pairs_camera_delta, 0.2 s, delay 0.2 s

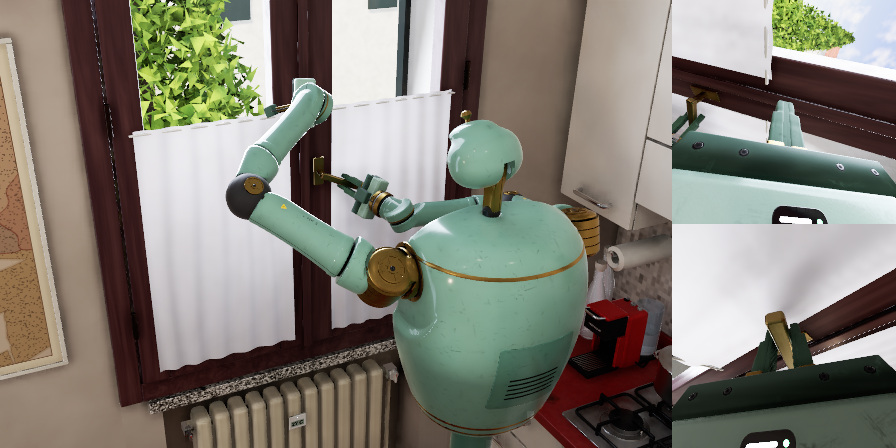R 23 -115 2138, -71 -45 55, -39 89 23, 18. L -94 -298 1921, -20 -17 96, 2 -99 -17, 0. Camera 2423, 0 -90 -44

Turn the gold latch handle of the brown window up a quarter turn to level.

R: position x=+3 y=-20 z=-8 rotation rx=+8.3 ry=+0.6 rz=-14.8 grip=-18 | L: position x=-1 y=+1 z=+0
